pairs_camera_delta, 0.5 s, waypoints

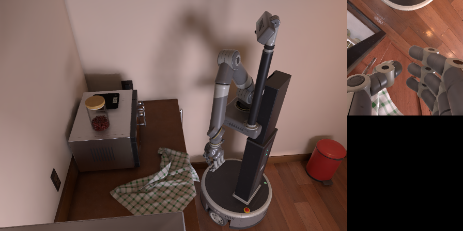R 238 302 1621, 2 77 64, 71 44 -55, 8, tips 0 -17 176, 30 14 178, 0 14 178, -30 14 178. Camera 2166, -1 -77 -64

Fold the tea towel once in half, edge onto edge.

position x=-1 y=-30 z=-44 rotation rx=+0.1 ry=+5.1 rz=+4.4 grip=+32 thumb thumb_x=+0 thumb_y=-16 thumb_z=+0 index index_x=+0 index_y=+16 index_z=+0 middle middle_x=+0 middle_y=+17 middle_z=+0 ring ring_x=+0 ring_y=+16 ring_z=+0
